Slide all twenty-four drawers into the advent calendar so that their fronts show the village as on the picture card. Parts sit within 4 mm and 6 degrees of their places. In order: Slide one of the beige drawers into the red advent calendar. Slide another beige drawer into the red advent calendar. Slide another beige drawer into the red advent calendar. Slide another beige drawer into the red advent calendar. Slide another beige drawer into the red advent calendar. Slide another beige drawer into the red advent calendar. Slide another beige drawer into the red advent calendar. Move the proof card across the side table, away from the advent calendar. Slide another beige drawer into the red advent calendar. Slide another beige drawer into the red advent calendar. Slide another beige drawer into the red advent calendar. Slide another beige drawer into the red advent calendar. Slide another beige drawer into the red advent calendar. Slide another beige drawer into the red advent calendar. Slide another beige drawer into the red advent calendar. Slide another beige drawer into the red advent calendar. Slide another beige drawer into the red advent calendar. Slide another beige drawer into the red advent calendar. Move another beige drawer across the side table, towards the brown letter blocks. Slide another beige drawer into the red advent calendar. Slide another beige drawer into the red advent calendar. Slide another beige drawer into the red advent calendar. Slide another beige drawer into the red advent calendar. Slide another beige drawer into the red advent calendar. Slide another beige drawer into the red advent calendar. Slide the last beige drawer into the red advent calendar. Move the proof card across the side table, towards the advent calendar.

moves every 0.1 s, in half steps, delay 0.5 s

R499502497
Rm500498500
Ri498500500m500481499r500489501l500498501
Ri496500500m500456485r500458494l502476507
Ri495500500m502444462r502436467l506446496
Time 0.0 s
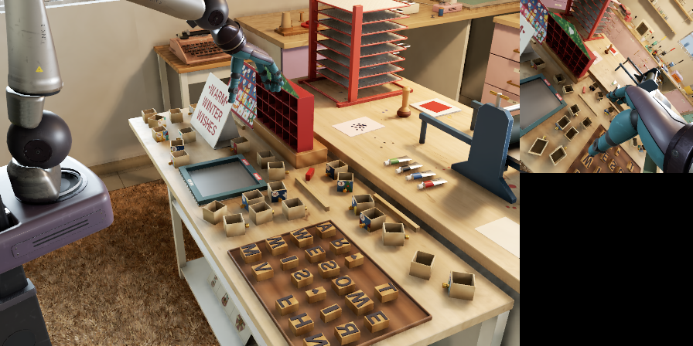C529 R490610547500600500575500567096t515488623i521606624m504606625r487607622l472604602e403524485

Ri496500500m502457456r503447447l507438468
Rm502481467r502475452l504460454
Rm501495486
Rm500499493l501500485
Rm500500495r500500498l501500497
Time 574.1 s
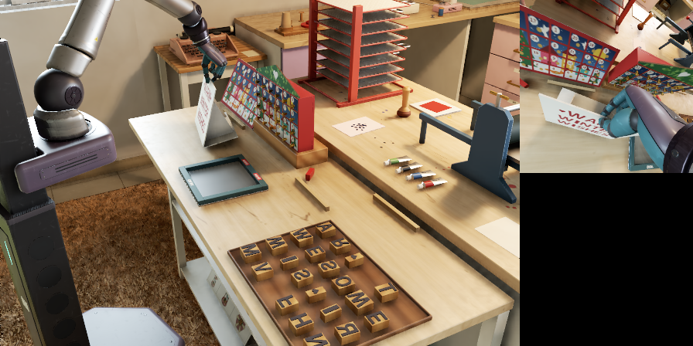C529 R452648680471596502596529504000t517539624i519551625m506545563r490543556l478542551e404549607

R502494496500486500500
R499496497500486500500
R499498497500486500500
R499500497500488500500
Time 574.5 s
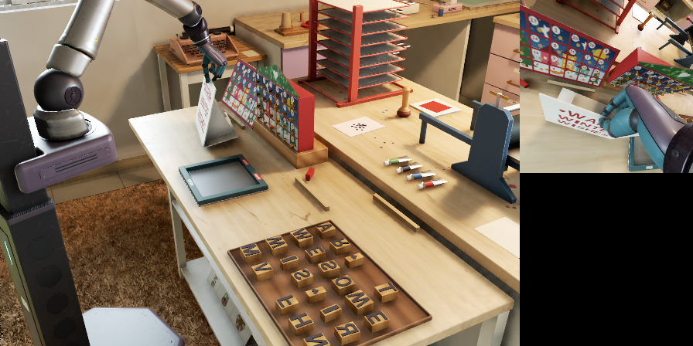C529 R452648680471596501596529506000t517539624i519551625m506545563r490543556l478542551e404549607

R500500496500490500500
R500500496
hold
hold
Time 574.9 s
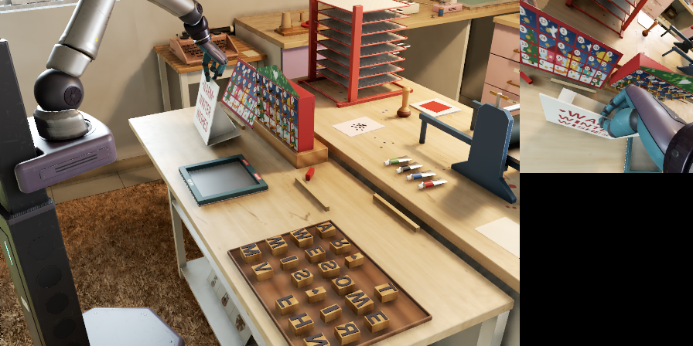C529 R452647680471596498595529514000t517539624i519551625m506545563r490543556l478542551e405548606

hold
R503504499504496502500
R504506500505492503500
R511510501506490505500
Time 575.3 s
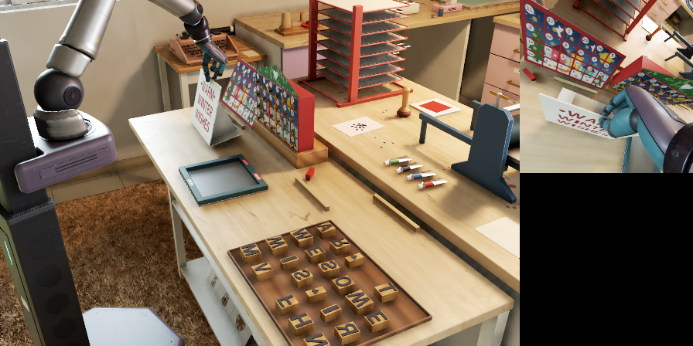C529 R452647680471596497594529518000t517539624i519551625m506545563r490543556l478542551e406548605

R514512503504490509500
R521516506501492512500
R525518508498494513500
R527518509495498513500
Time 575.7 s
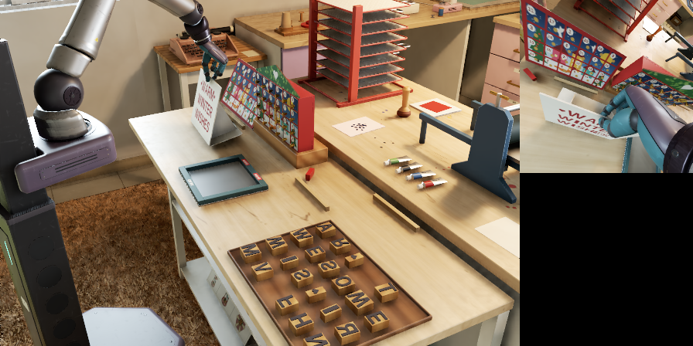C529 R453647680471596498594529520000t517539624i519551625m506545563r490543556l478542551e406548605

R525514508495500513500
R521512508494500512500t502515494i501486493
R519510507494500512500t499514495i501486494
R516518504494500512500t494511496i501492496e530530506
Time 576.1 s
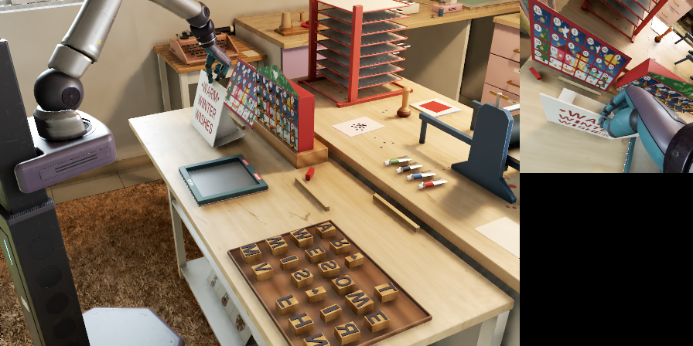C529 R456650681465594497591534525000t518539624i519551625m506545563r490543556l478542551e412551605

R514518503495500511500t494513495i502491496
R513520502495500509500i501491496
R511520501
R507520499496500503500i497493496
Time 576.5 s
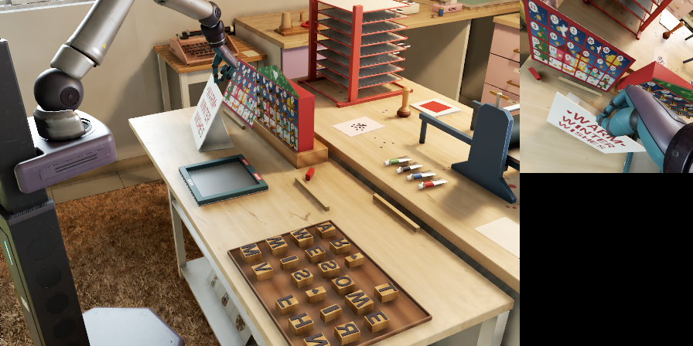C529 R459650683459591494588542524000t523540623i518546623m506545563r490543556l478542551e417557607

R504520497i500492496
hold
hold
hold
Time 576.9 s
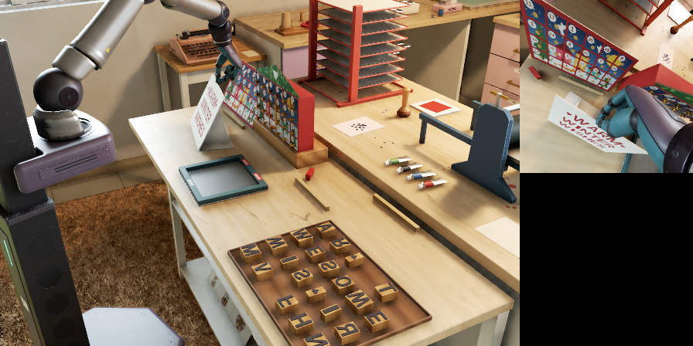C529 R461650684453588492585548524000t521537624i519545623m506545563r490543556l478542551e422561608

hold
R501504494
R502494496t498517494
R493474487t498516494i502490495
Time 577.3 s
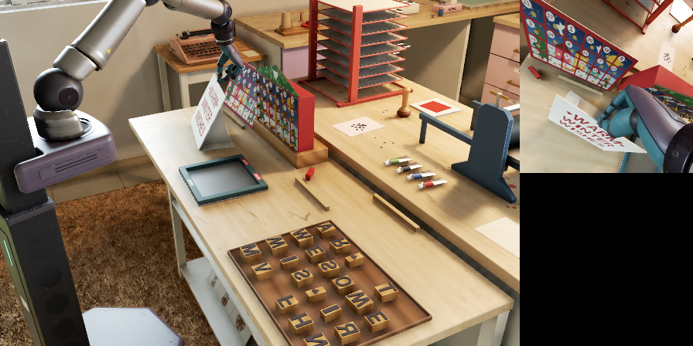C529 R462651685453588492585548523000t519535624i518544622m506545563r490543556l478542551e422562608

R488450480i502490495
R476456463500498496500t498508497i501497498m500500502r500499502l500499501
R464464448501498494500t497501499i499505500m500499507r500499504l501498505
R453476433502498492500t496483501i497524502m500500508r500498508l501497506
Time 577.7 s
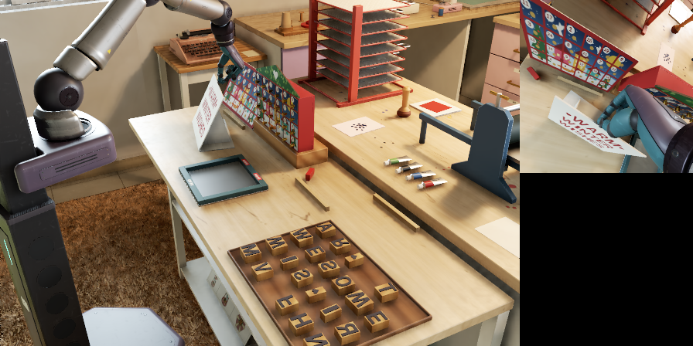C529 R462652684452588491585548523000t519538624i517547623m506545563r490543556l478542551e422562608

R446488421500496491500t497492501i498512502r500499505l501498507
R442500415500496491500t498483501i498520501m500501503l500499504
R441508414500496491500t500496500i500504500m500500502r500500502l500500502
R436516418501496489500t500485500i500515500l500500501
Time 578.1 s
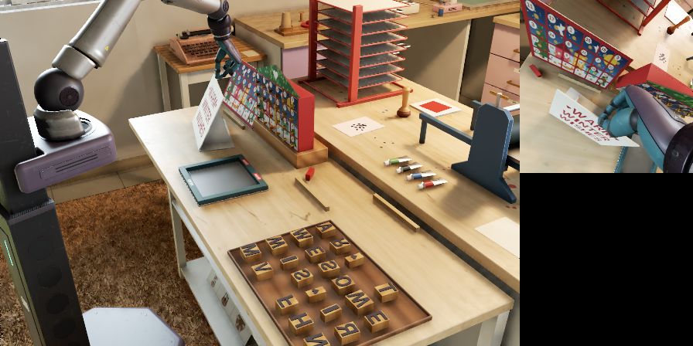C529 R459644680454589491585546524000t518539623i518549624m507544565r490542557l478541552e418555603

R433524424501496489500t500497500i500503500r500500502
R433536428501494489500t500487500i500513500m500499501r500500502
R438550432501494489500t500497500i500502500m500499502
R443562444501496489500t500486500i500514500r500499501e465482485
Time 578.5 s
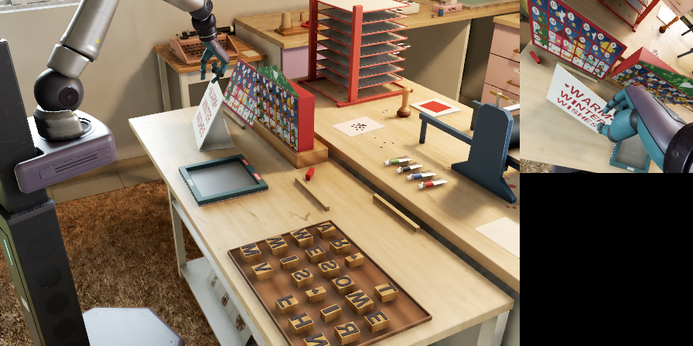C529 R449643667460591491587542525018t515524625i515569625m507545572r490541563l478539559e409543594

R450570457501496489500t500478500i500522500
R460574468500496491500t500477499
R469576477501498494500t500484498i500515498
R479572485500498496500
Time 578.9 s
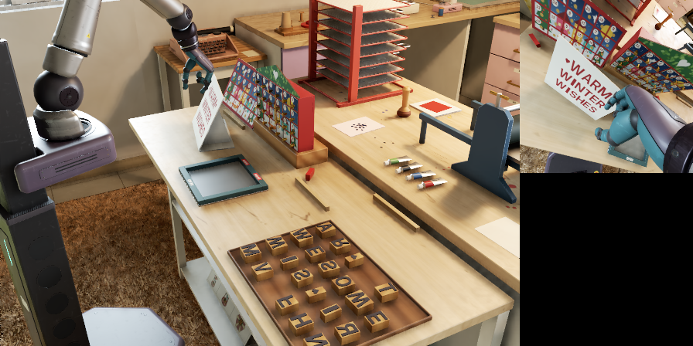C529 R439648655466593490589536528032t515514625i515580626m507544573r490541565l478539559e400537588

R486568488i500503499
R493560492
R496552494
R497544496
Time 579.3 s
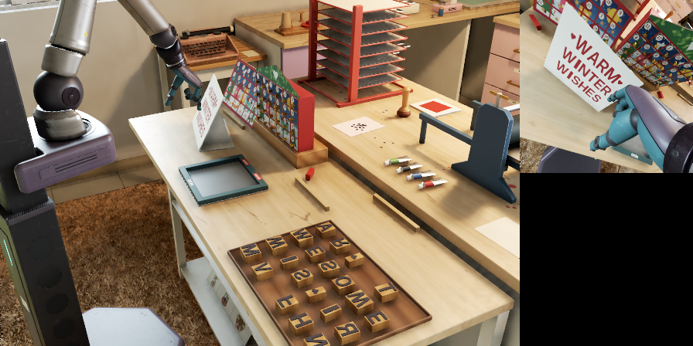C529 R432660649471595490590531530065t515492624i515601625m507543574r490540566l478539559e397537592

R499534497
R499522497
hold
hold
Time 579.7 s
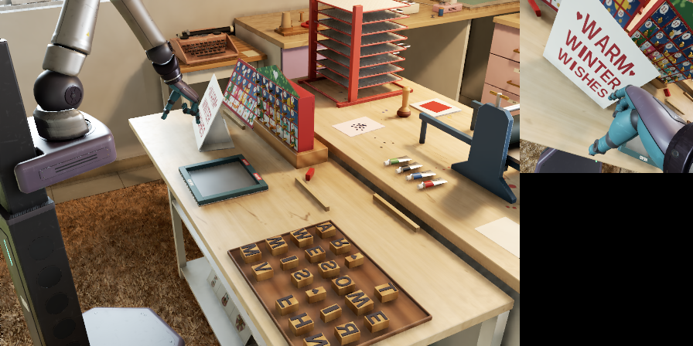C529 R430671647472595489590530531069t515490623i515604624m507543574r490540566l478539559e397541600

hold
hold
hold
hold
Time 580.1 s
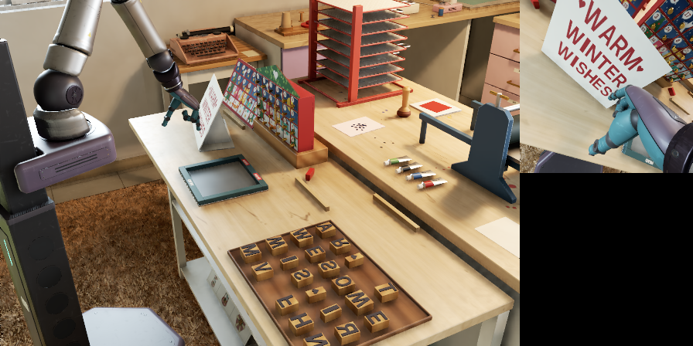C529 R430675647472595489590530531069t515490623i515604624m507543574r490540566l478539559e397543603

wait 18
R507502499
R514502503
R522502505
R526502506
R524504506
R523504507
R523502507
R524502506
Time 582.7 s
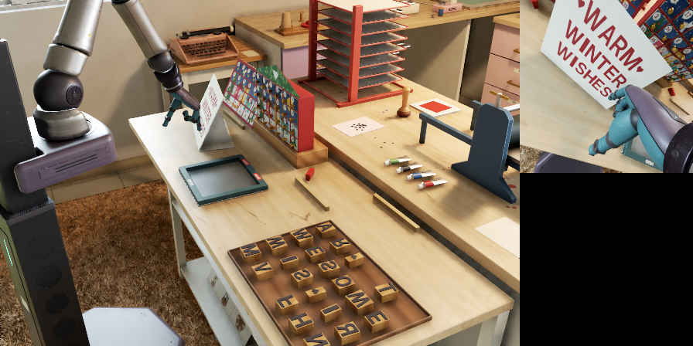C529 R431675648472595489590530531069t515489623i515604624m507543574r490540566l478539559e399544603

R525500504
R523500503
R521500504
R518500505
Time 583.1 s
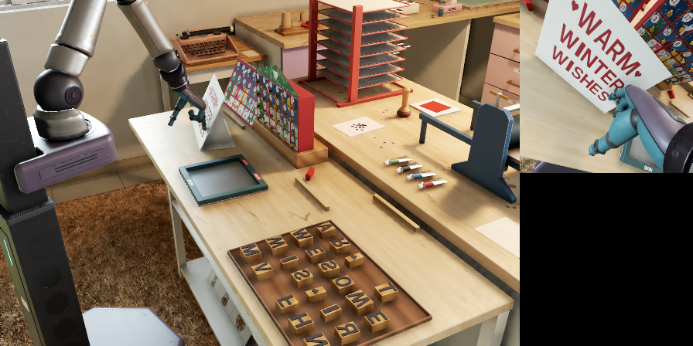C529 R435675649472595489590530531069t515489623i515603624m507543574r490540566l478539559e402545604

R514502503
R513502502
hold
R504502500
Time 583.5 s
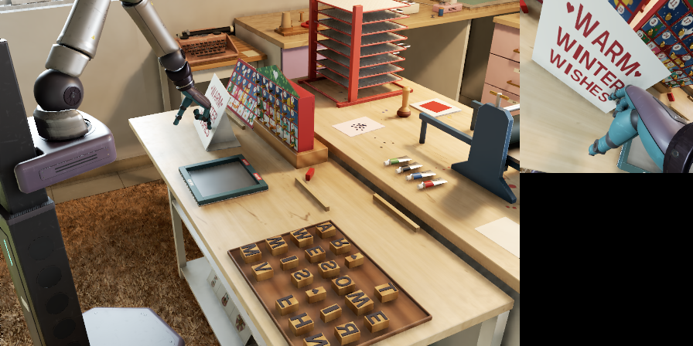C529 R439675650472595489590530531069t515489623i515603624m507543574r490540566l478539559e404546603

hold
hold
Ri500502499
hold
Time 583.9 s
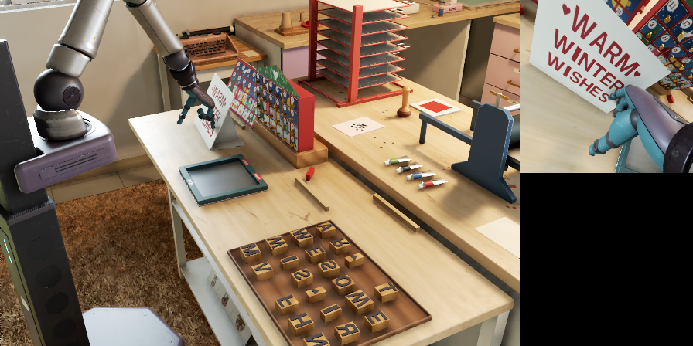C529 R442675651472595489590530531069t515489623i515603625m507543574r490540566l478539559e406547603

hold
hold
hold
hold
hold
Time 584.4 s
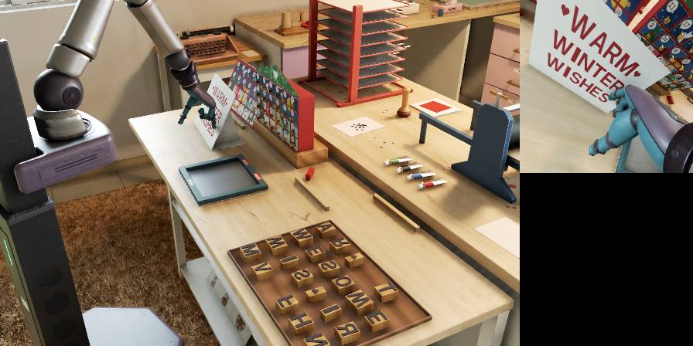C529 R442675651472595489590530531069t515490623i515603624m507543574r490540566l478539559e406547603

hold
Ri501500500
Ri500499500
Ri500497500
Ri499500500
Ri500501500
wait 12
R492494494
R484486487e491476469
R478476477499500502500
R477468466
R480456456500500504500
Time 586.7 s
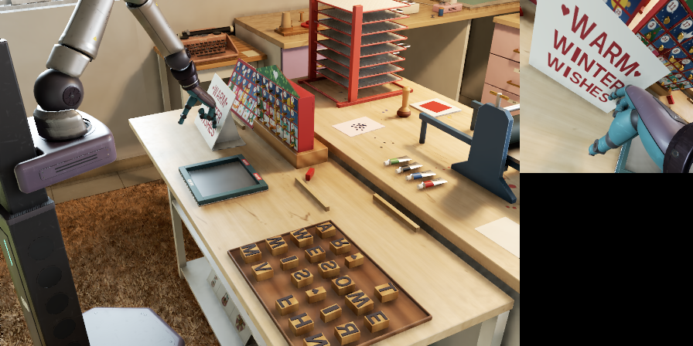C529 R442675652472595489590530531069t515490623i515604624m507543574r490540566l478539559e406547603

R484446447499500506500
R491436439498500508500
R497432431496500507500
R500428426495500509500
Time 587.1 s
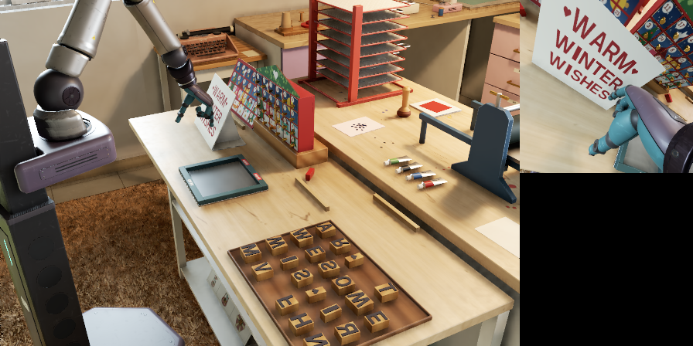C529 R439671649472595489590530531069t515490623i515604624m507543574r490540566l478539559e405544599

R503428423497500510500
R510432422497500510500
R518438426498500508500
R520446429497500505500
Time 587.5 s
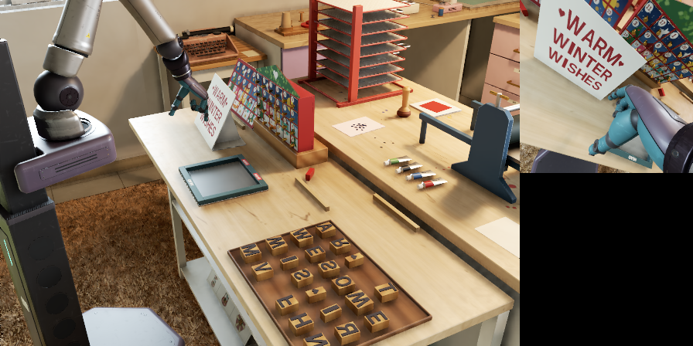C529 R437661639468594489589534530069t515490623i515604624m507543574r490540566l478539559e401536586

R522454435497500505500
R522460439497500505500
R523466446
R520482452497500505500
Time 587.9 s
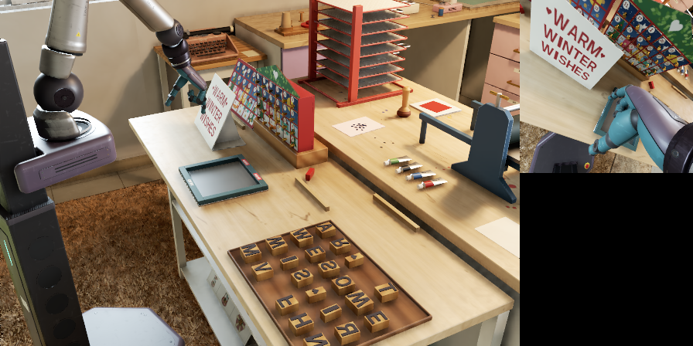C529 R438648627464592487587538530069t515490623i515604624m507543574r490540566l478539559e395531572

R522484462
R515498465
R512506472499500502500
R509512482
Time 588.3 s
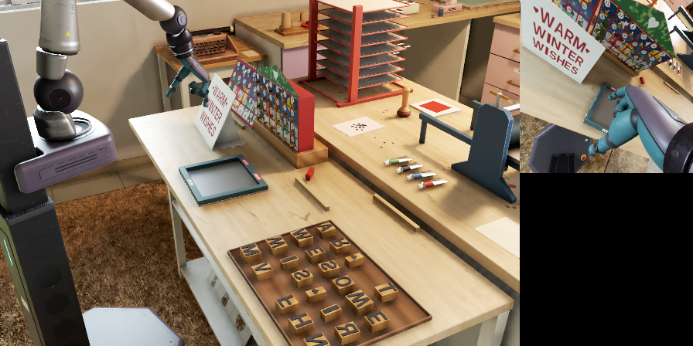C529 R442639616461591486586542529069t515489623i515604624m507543575r490540566l478539559e388528565

hold
hold
hold
hold
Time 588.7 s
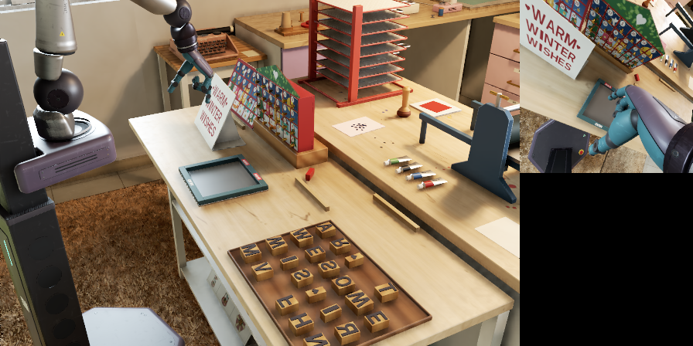C529 R445634610460590486586543529069t515489623i515604624m507543575r490540566l478539559e384528563

hold
hold
hold
hold
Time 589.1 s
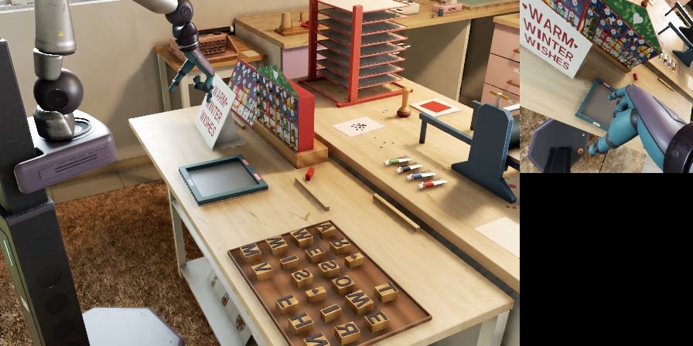C529 R445633609460590485586543529069t515489623i515604624m507543575r490540566l478539559e384528563

hold
hold
hold
hold
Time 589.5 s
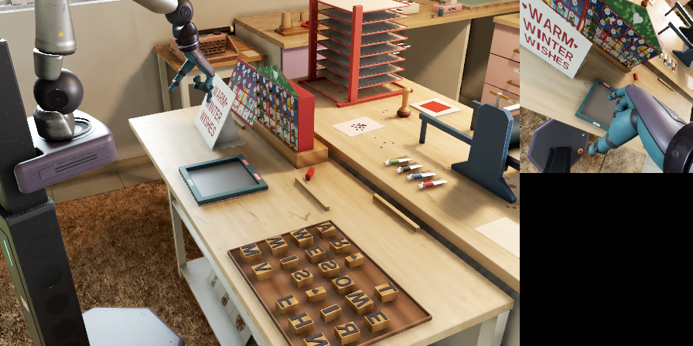C529 R445633609460590485586543529069t515489623i515604624m507543575r490540566l478539559e384528563

hold
hold
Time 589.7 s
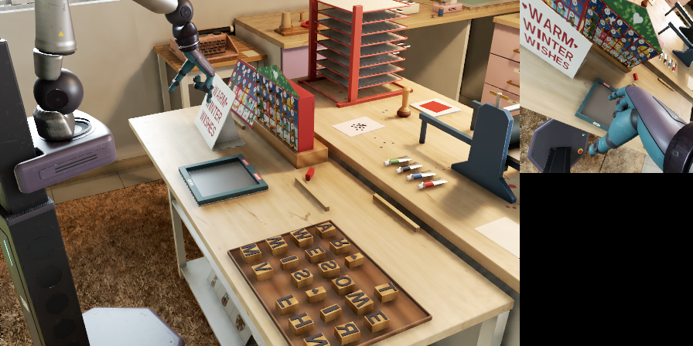C529 R445633609460590485586543529069t515489623i515604624m507543575r490540566l478539559e384528563

hold
hold
hold
hold
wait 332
done
